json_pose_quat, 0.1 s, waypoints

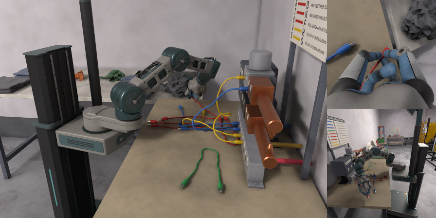R 340 517 47, -45 46 -77, 71 71 0, 3, tips 0 -11 158, 21 0 157, 0 11 157, 23 0 98. Base. Camera 758 -962 601, -35 86 -38, 93 36 -2
{"arm": {"position": [0.340, 0.517, 0.047], "rotation": [0.314, -0.360, -0.868, -0.133], "gripper": 0.003, "thumb": [0.000, -0.011, 0.158], "index": [0.021, 0.000, 0.157], "middle": [0.000, 0.011, 0.157], "ring": [0.023, 0.000, 0.098]}, "base": [0.000, 0.000, 0.000]}

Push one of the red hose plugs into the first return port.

{"arm": {"position": [0.344, 0.510, 0.066], "rotation": [0.314, -0.355, -0.871, -0.131], "gripper": 0.000, "thumb": [0.000, 0.002, 0.151], "index": [0.016, 0.000, 0.155], "middle": [0.000, -0.001, 0.151], "ring": [0.023, 0.000, 0.099]}, "base": [0.000, 0.000, 0.001]}
